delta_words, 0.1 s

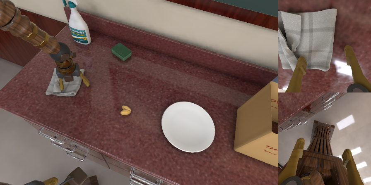R -148 431 -21, 0 100 -1, 39 -1 -92, 100. L -262 673 455, -1 100 0, 98 0 22, 100. Camera 1574, 5 85 53, 100 -6 0

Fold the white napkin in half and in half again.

R near 1 tipaway 0 L left 7 up 26 near 3 cw 2 tipleft 1
